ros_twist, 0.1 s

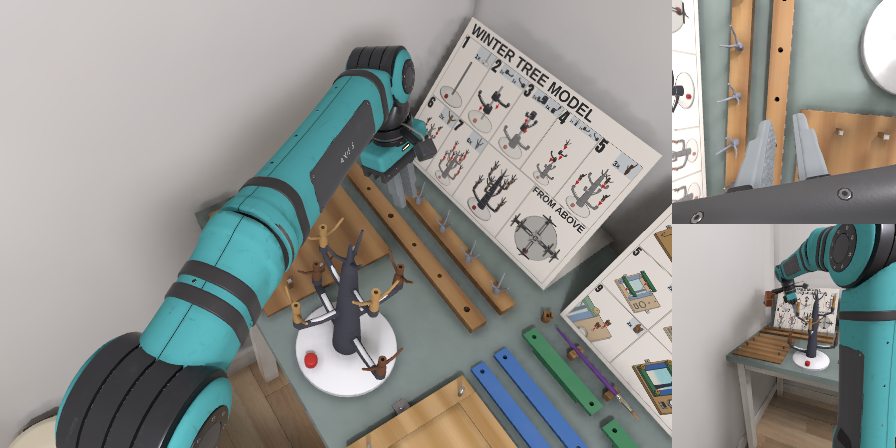R 627 -343 149, -22 -23 -95, -73 69 0, 18. Base. Camera 16 -215 925, 58 -1 -81, -2 -100 0

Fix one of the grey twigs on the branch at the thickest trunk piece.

twist: {linear: {x: 0.169, y: -0.041, z: -0.127}, angular: {x: -0.08, y: 0.11, z: 1.34}}
gripper: {position: 0.018}
cmd_vel: {linear: {x: 0.000, y: 0.000}, angular: {z: 0.00}}
